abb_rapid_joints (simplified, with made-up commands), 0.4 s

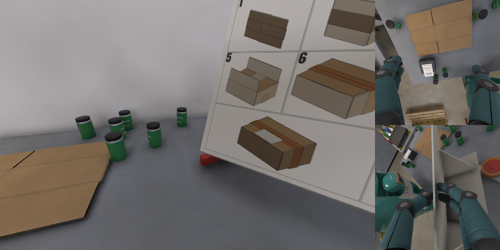R joints 76 98 -52 102 148 -80 66, 385 -266 1169, -2 73 -68, 75 -44 -49, 0, tips 0 -8 145, 12 5 146, -12 7 147. L joints -9 137 17 79 -45 93 -89, 384 473 1211, 1 0 -100, 0 -100 0, 126, tips 0 75 145, 12 -74 147, -12 -74 147. Torso joints 484. Base. Head 0 26. Camera 200 0 1071, 90 0 -44, 0 -100 0
T_ROB_R: MoveAbsJ [75.7,97.7,-52.1,101.7,148.5,-79.8,66.4], v10, fine, tool0;
T_ROB_R: g_MoveTo 0.0;
T_ROB_R: Set_thumb [0.0,-8.2,145.1];
T_ROB_R: Set_index [11.5,5.2,146.0];
T_ROB_R: Set_middle [-11.5,7.1,146.7];
T_ROB_L: MoveAbsJ [-8.6,136.7,16.8,78.5,-45.0,93.4,-88.6], v10, fine, tool0;
T_ROB_L: g_MoveTo 126.1;
T_ROB_L: Set_thumb [0.0,75.1,145.5];
T_ROB_L: Set_index [11.5,-74.1,146.5];
T_ROB_L: Set_middle [-11.5,-74.1,146.5];
Set_torso [483.5];
Set_base [0.0,0.0,0.0];
Set_head [-0.1,25.9];

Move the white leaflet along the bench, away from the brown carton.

T_ROB_R: MoveAbsJ [74.9,100.2,-57.5,84.5,148.3,-85.3,59.7], v300, fine, tool0;
T_ROB_R: Set_thumb [0.0,12.8,133.1];
T_ROB_R: Set_index [11.5,-11.0,137.5];
T_ROB_R: Set_middle [-11.5,-12.7,136.6];
T_ROB_L: MoveAbsJ [-8.5,136.7,16.7,78.6,-45.0,93.4,-88.5], v10, fine, tool0;
